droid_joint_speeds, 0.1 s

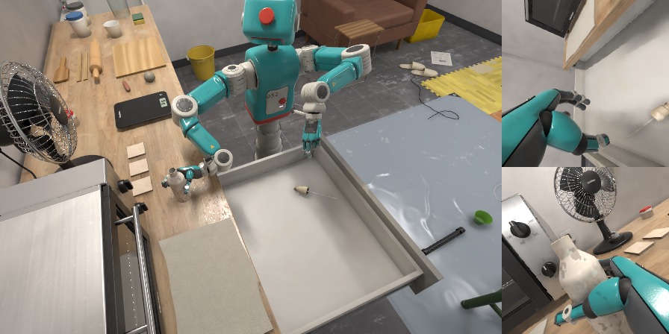R joints 101 71 -118 98 6 -107 -160, 361 -449 981, 70 -71 -5, -71 -70 7, 63, tips 10 -6 82, 13 67 83, 3 67 83, -8 68 80, -19 67 69. L joints 119 17 -100 94 79 -61 35, 401 -40 994, 17 17 -97, -71 70 -1, 42, tips 10 -5 82, 15 -57 83, 4 -57 82, -7 -27 44, -14 -26 39. Torso joints 306. Camera 857 -378 1588, -61 19 -77, 37 93 -6

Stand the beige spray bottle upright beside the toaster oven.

[0.00, 0.00, 0.00, 0.00, 0.00, 0.00, 0.00, 0.03, 0.000, 0.025, 0.000, 0.000, -0.021, -0.002, 0.000, -0.026, 0.000, 0.000, -0.026, 0.000, 0.003, -0.019, 0.011, 0.00, 0.00, 0.00, 0.00, 0.00, 0.00, 0.00, 0.33, 0.000, 0.000, 0.000, 0.000, 0.000, 0.000, 0.000, 0.000, 0.000, 0.000, 0.000, 0.000, 0.000, 0.000, 0.000, 0.000]
